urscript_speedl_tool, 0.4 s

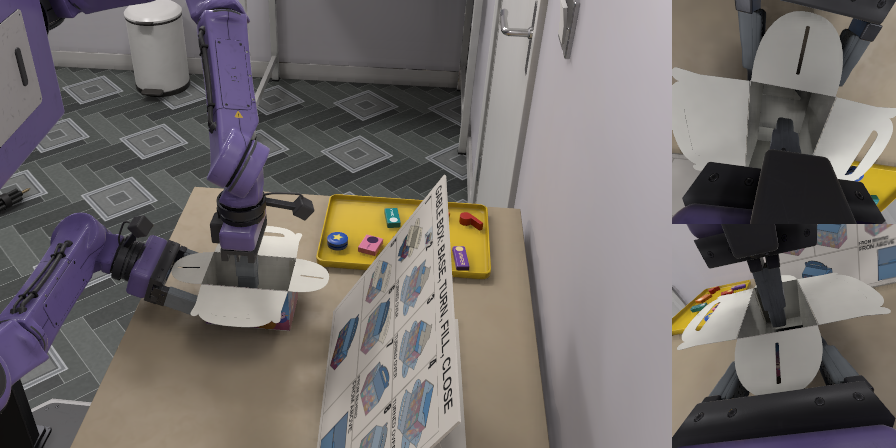R -188 799 917, 93 35 -11, -12 0 -99, 77. L -132 775 912, 0 100 0, 12 0 99, 0. Base. Camera 837, 0 59 81, 100 0 0

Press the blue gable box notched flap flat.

speedl(in_tool([0.000, 0.000, 0.000, 0.00, 0.00, 0.00]), a=5) # right
rq_move(51) # right
speedl(in_tool([-0.005, 0.005, 0.048, 0.00, 0.00, 0.00]), a=5) # left
rq_move(255) # left
set_base([0.000, 0.000, 0.000])
